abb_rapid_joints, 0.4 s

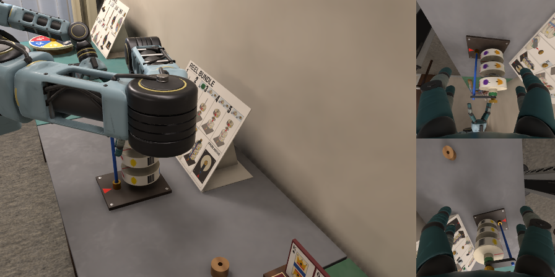R joints 95 71 -99 137 88 -86 -84, 339 -219 280, 0 0 -100, -87 50 0, 112, tips 19 -66 131, 19 66 131, -19 66 131, -19 -65 131. L joints 68 64 -87 104 119 -57 -164, 425 149 225, -9 -67 -73, 99 -13 0, 112, tips 19 66 131, 19 -65 131, -19 -66 131, -19 65 131. Torso joints 882. Base. Camera -70 -842 768, 59 61 -53, 74 -67 5
T_ROB_R: MoveAbsJ [94.8,70.6,-99.2,136.6,87.8,-85.6,-84.2], vmax, fine, tool0;
T_ROB_R: g_MoveTo 111.7;
T_ROB_R: Set_thumb [18.8,-65.9,131.0];
T_ROB_R: Set_index [18.6,66.2,130.9];
T_ROB_R: Set_middle [-18.6,66.0,131.3];
T_ROB_R: Set_ring [-18.6,-65.4,131.3];
T_ROB_L: MoveAbsJ [68.0,64.4,-87.1,104.3,118.6,-57.1,-164.2], vmax, fine, tool0;
T_ROB_L: g_MoveTo 111.7;
T_ROB_L: Set_thumb [18.9,65.9,131.0];
T_ROB_L: Set_index [18.6,-65.4,131.2];
T_ROB_L: Set_middle [-18.6,-65.9,131.3];
T_ROB_L: Set_ring [-18.6,65.4,131.4];
Set_torso [882.0];
Set_base [0.0,0.0,0.0];

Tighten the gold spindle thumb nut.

Stop;
